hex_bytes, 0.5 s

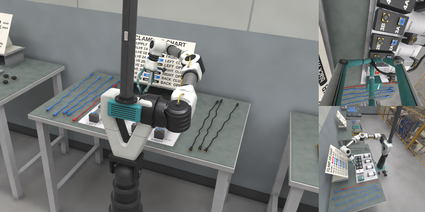R -57 851 1709, -25 96 -15, -63 -28 -72, 8, tips 0 -9 197, 9 5 198, -11 7 198. Base. Camera 1803, 2 48 87, 100 -5 0

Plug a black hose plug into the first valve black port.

83A8C882F6CC84495DDDD8007E880E80C81B8007F280D801800800800
